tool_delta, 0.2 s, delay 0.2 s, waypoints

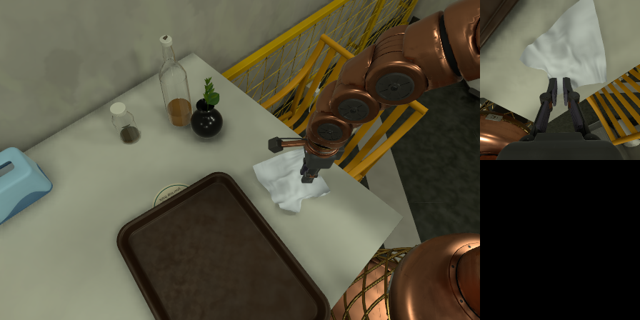R 183 646 352, 0 100 0, -2 0 100, 10. Camera 718, 3 86 52, 100 -4 0

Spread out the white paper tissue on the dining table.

R510512500500500534500
